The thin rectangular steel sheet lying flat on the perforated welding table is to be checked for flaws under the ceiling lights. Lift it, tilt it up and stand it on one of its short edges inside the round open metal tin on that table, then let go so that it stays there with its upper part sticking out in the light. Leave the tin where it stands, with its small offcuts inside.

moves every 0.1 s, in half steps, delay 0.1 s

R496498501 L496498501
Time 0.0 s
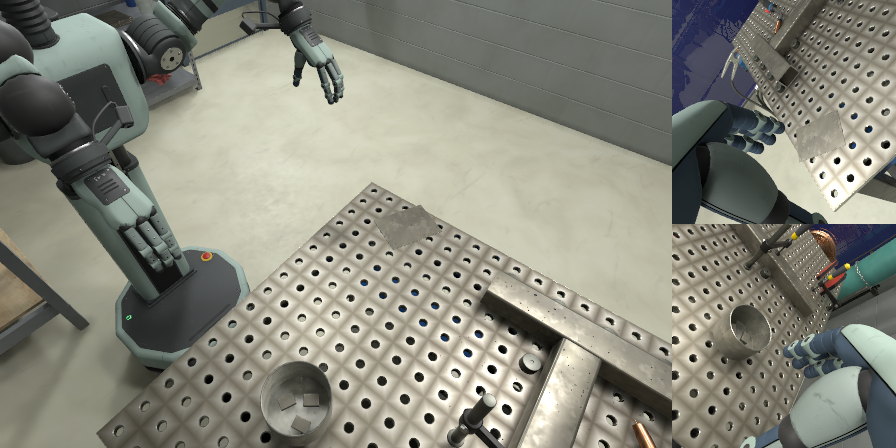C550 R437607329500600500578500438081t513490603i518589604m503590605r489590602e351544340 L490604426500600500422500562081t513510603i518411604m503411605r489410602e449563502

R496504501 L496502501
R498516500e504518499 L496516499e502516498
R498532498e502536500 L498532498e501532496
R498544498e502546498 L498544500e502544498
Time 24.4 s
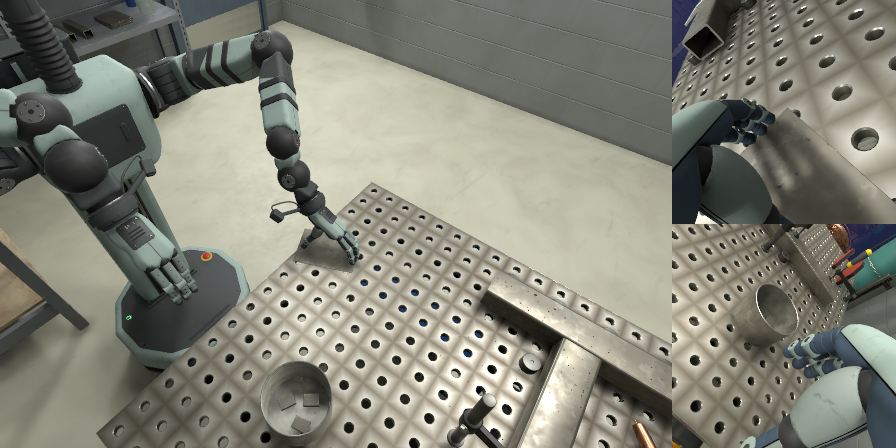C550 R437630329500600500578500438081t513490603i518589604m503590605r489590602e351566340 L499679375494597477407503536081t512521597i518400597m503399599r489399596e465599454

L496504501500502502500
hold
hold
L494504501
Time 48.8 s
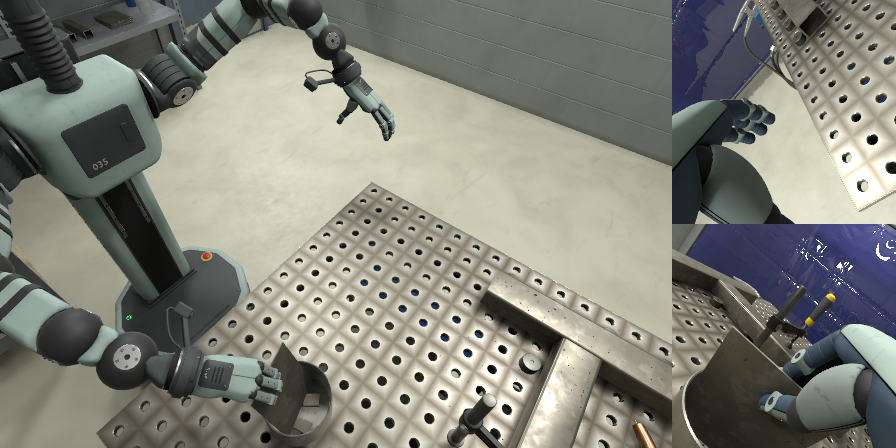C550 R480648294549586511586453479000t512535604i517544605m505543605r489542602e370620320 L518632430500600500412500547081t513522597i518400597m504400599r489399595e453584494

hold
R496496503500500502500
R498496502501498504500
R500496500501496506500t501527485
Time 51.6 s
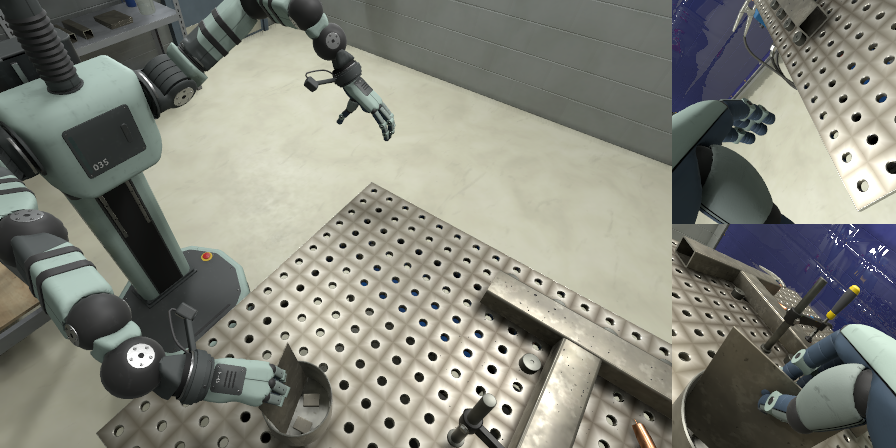C550 R482648293537591517593466484000t512535604i517544605m501542604r489541602e386615334 L518632430500600500412500547081t513522597i518400597m504400599r489399595e453584494

R492508501e497506494
R492506503e502508502
R493506505e502506502
R492502503e495502497
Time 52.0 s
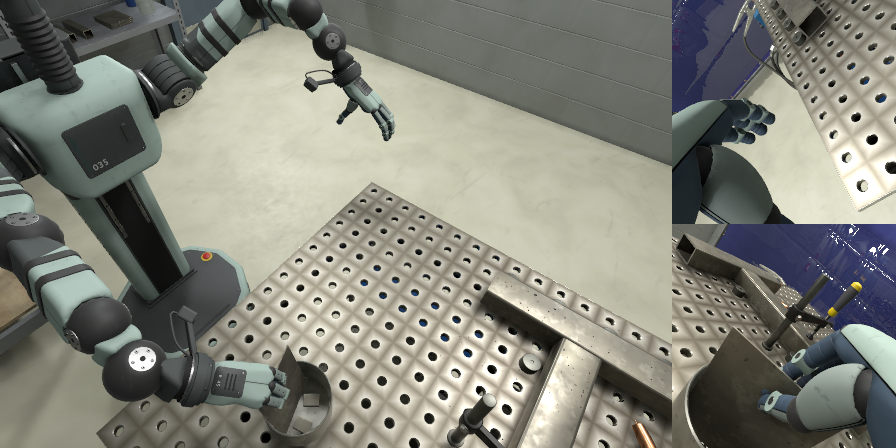C550 R481650293537591517593466484000t512535604i517544605m501542604r489541602e385616333 L518632430500600500412500547081t513522597i518400597m504400599r489399595e453584494

R492502501e495504497
Re497504496
R492500503
hold
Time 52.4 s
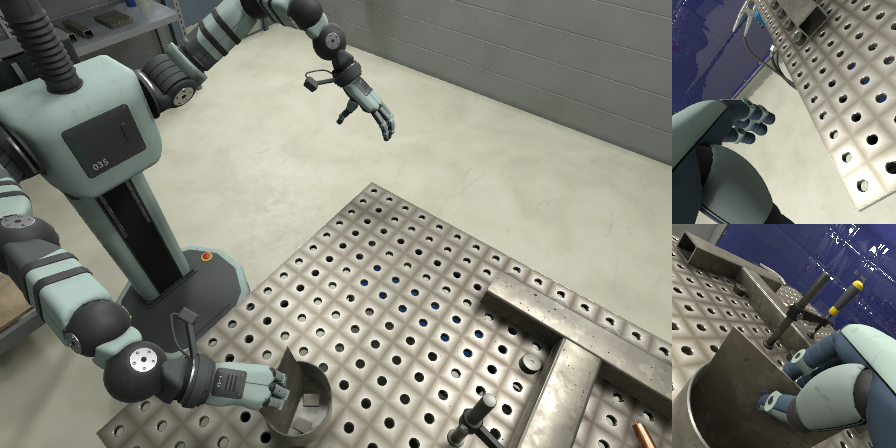C550 R481650293537591517592466484000t512535604i517544605m501542605r489541602e384616332 L518632430500600500412500547081t513522597i518400597m504400599r489399595e453584494

hold
R492500503t501521490i500486493m503491495r500499500
Rt500508497i500495498m501497498
R494498503t500499500i501500500m499500500r500501500
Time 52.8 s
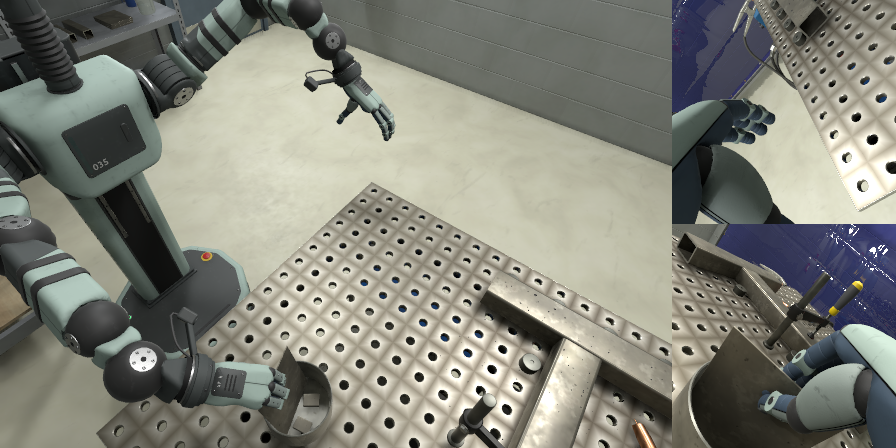C550 R481650293537591517592466484000t512535604i516544605m502542605r489541602e383615331 L518632430500600500412500547081t513522597i518400597m504400599r489399595e453584494

Ri502501500m499501500
Rm499501500r500501500
Rt500500499i500501500m500501500r500502500
Rt500498500i499503500m499503500r500504500
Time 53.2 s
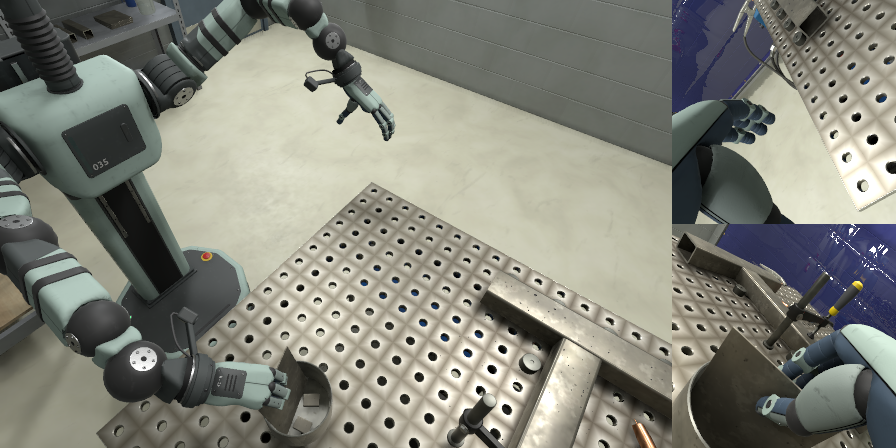C550 R481650293537591517592466483000t512533604i517546605m502544605r489542602e383615331 L518632430500600500412500547081t513522597i518400597m504400599r489399595e453584494

Rt500493500i499507500m499508500r500509500
Rt500489500i500511500m500508500
Rt500488500i501512500m501511500r500513500
Rt500489500i501512500m501510500r500509500
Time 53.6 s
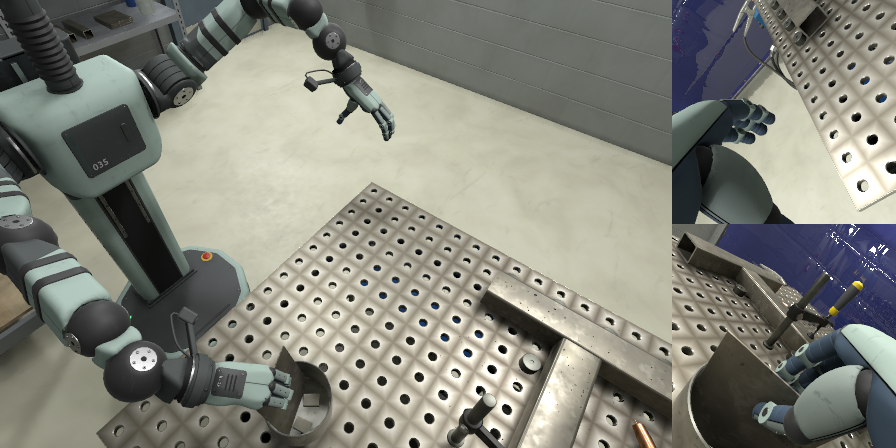C550 R481650293537591517592466483011t512527604i516552605m501550605r489549602e383615331 L518632430500600500412500547081t513522597i518400597m504400599r489399595e453584494

Rt500489500i501511500m502513500r500511500
Rt500490500i500510500m502512500r500511500
Ri500506500r500510500
Ri500502500
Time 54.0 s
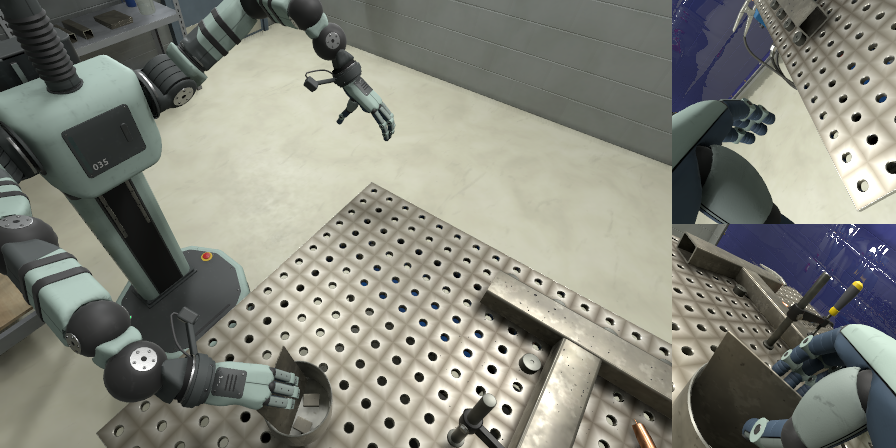C550 R481650293537591517592466484038t512514604i517566605m503564605r489562602e383615331 L518632430500600500412500547081t513522597i518400597m504400599r489399595e453584494

hold
hold
R492498503
R490498504
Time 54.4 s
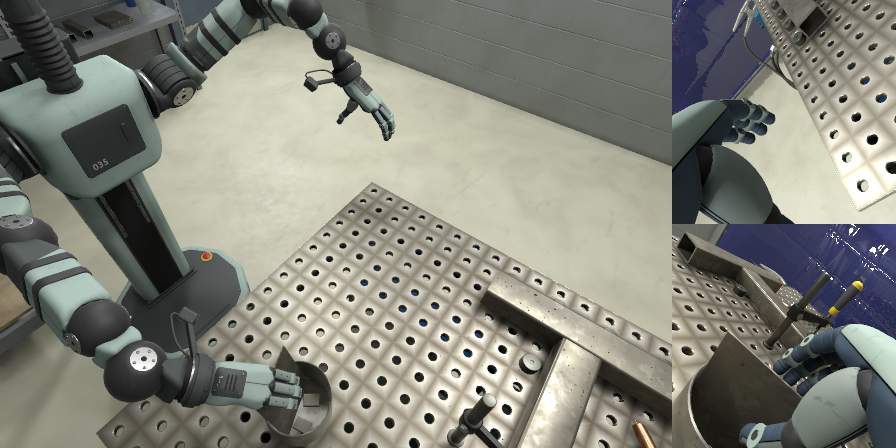C550 R481650293537591517592466484045t512511604i517568605m504568605r489568602e383615331 L518632430500600500412500547081t513522597i518400597m504400599r489399595e453584494

hold
R490500502
hold
R492500503
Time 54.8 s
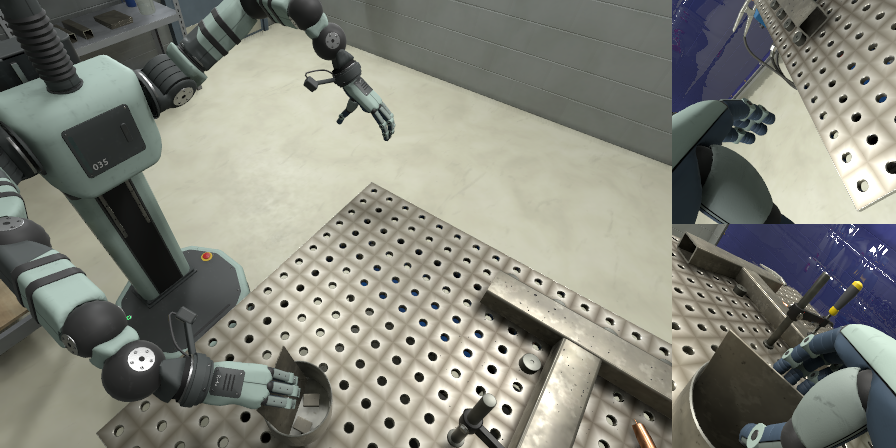C550 R481650293537591517592466483045t512511604i517568605m504568605r489568602e382615330 L518632430500600500412500547081t513522597i518400597m504400599r489399595e453584494

R492500503
R490500504
hold
R490498504
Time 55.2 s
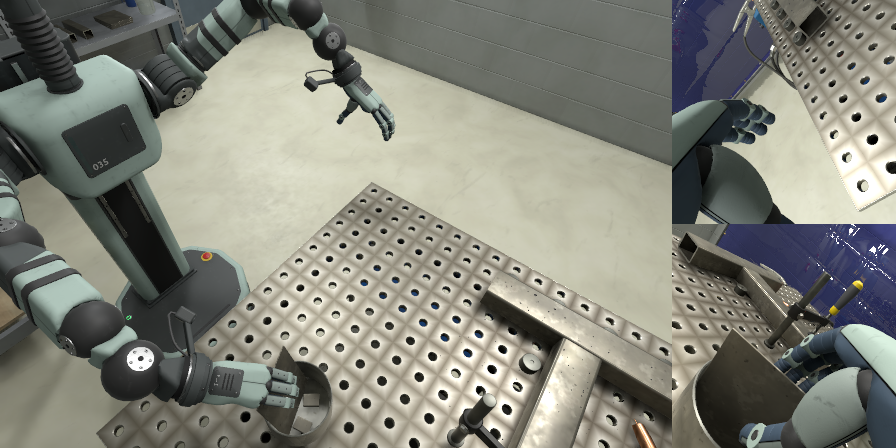C550 R480651293537591517592466483045t512511604i517568605m504568605r489568602e380614329 L518632430500600500412500547081t513522597i518400597m504400599r489399595e453584494

hold
R492498503
R492498503
R492496501
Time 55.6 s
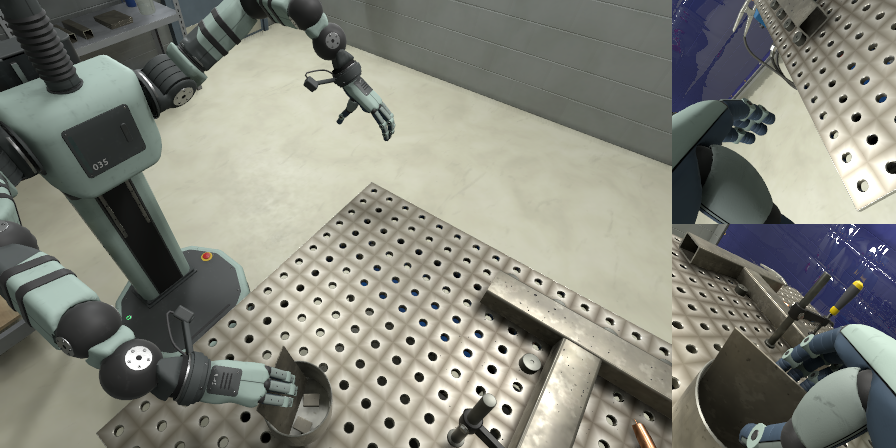C550 R479651294537591517592466483045t512511604i517568605m504568605r489568602e379614327 L518632430500600500412500547081t513522597i518400597m504400599r489399595e453584494

hold
hold
hold
hold
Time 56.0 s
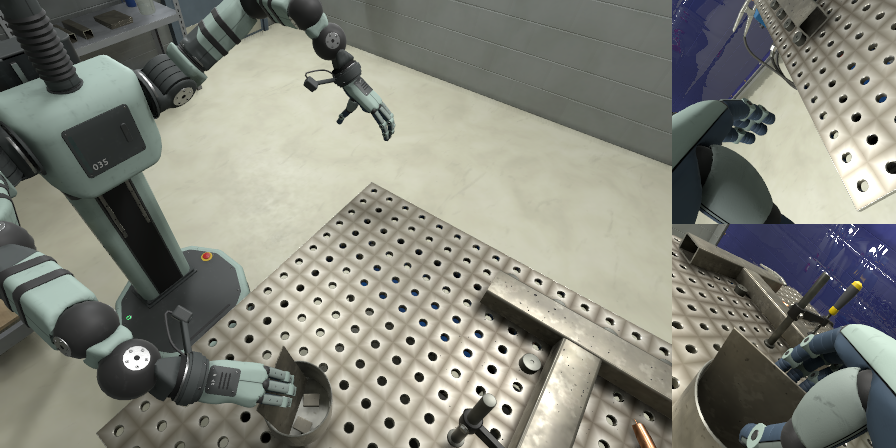C550 R479650294537591517592466483045t512511604i517568605m504568605r489568602e378613327 L518632430500600500412500547081t513522597i518400597m504400599r489399595e453584494

hold
R496500503
hold
hold
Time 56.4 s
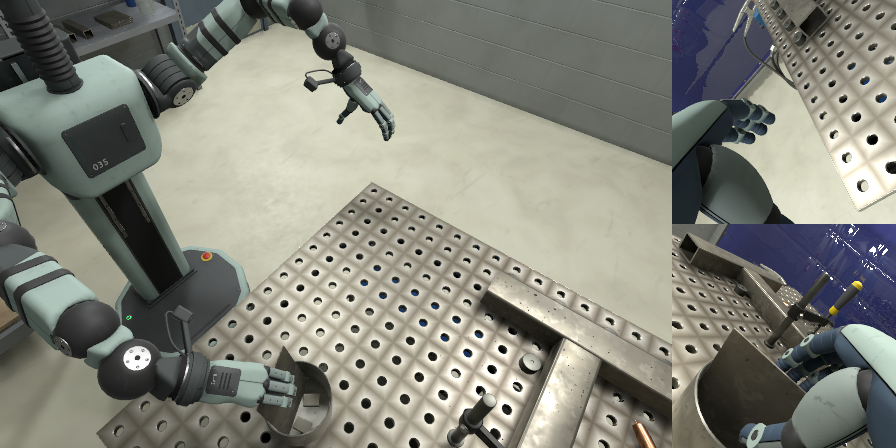C550 R479650294537591517592466483045t512511604i517568605m504568605r489568602e379613327 L518632430500600500412500547081t513522597i518400597m504400599r489399595e453584494

hold
R494494503t501497500i500503500m500503500r500503500
R492488503t501494500i500506500m500507500r500507500
R490480502t500490500i500510500m500510500r500510500
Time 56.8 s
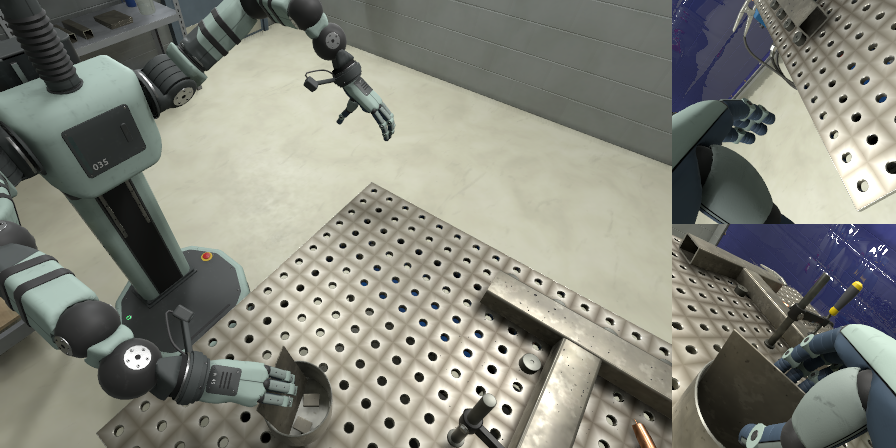C550 R479650294537591517592466484047t512509604i517569605m504569605r489569602e379613327 L518632430500600500412500547081t513522597i518400597m504400599r489399595e453584494

R486474502t500489500i500511500m500511500r500511500
R483468505t500488500i500511500m500511500r500511500
R479458505t500489499i500509500m500511500r500511500
R475450508t500491499i500506500m500509500r501507500
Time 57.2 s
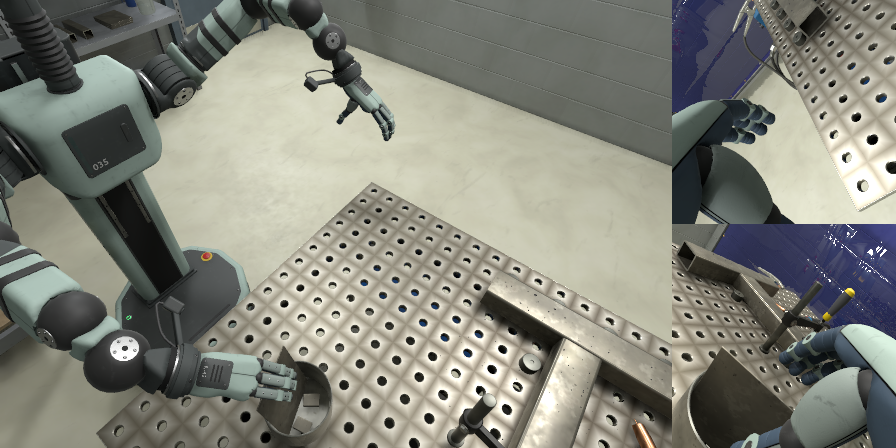C550 R477644294537591517592466483074t513496605i517583605m503582605r489583602e376610326 L518632430500600500412500547081t513522597i518400597m504400599r489399595e453584494

R473446508i500505499r500505500
R467448511r500503500
R460454514
R452462516498502502500
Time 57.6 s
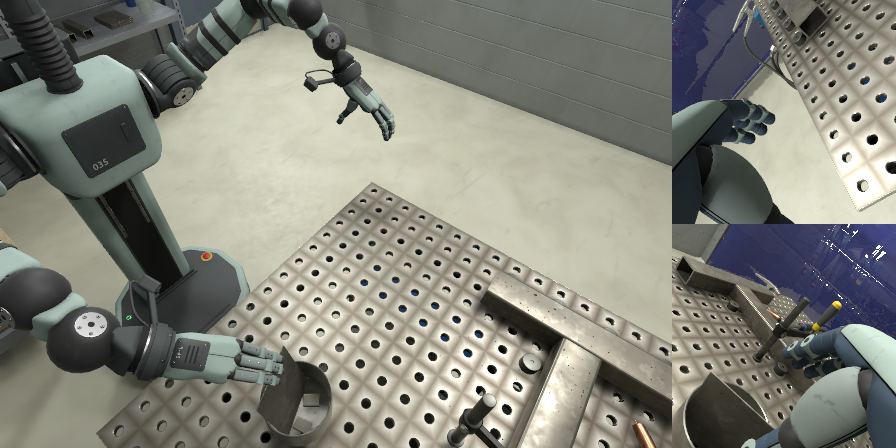C550 R471633296537591516592466483081t512490603i518589604m503589605r489590602e368602323 L518632430500600500412500547081t513522597i518400597m504400599r489399595e453584494

R448472516498504502500
R448478516498506502500
R450480516497508505500
R450480516495510505500e456488491
